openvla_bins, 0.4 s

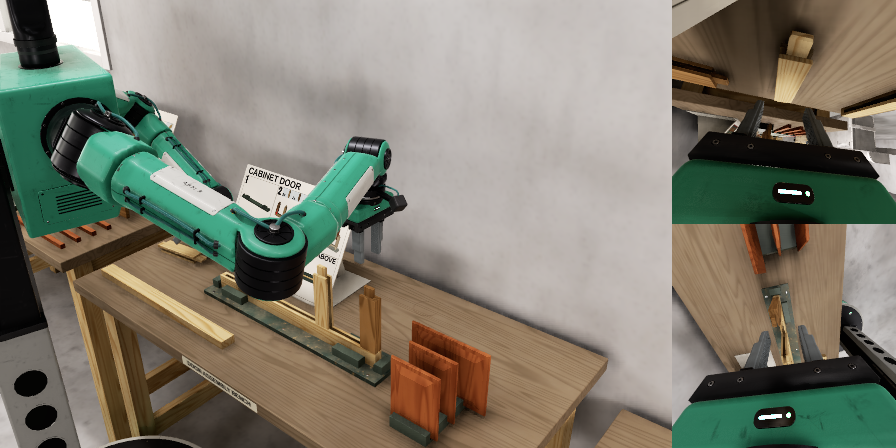R 65 57 1359, 2 89 46, -68 35 -64, 42. L -445 33 1976, -56 46 69, -57 39 -72, 58. Base. Camera 1775, -3 -89 -46

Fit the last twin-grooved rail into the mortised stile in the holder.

128 128 128 128 128 128 97 126 155 141 128 126 127 135 128 128 128
